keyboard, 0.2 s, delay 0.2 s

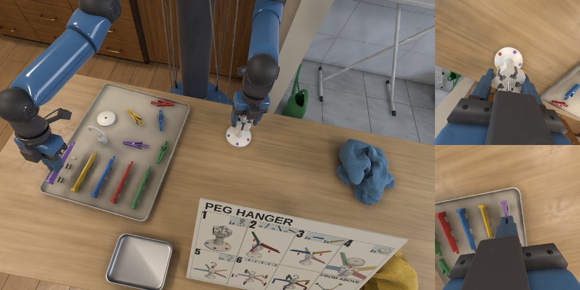R -402 673 249, -6 97 -24, -97 1 25, 4. L 143 635 408, 0 100 0, -99 0 -12, 60. Camera 1556, 8 89 45, 100 -9 0

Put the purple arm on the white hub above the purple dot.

R> x4 L> z26
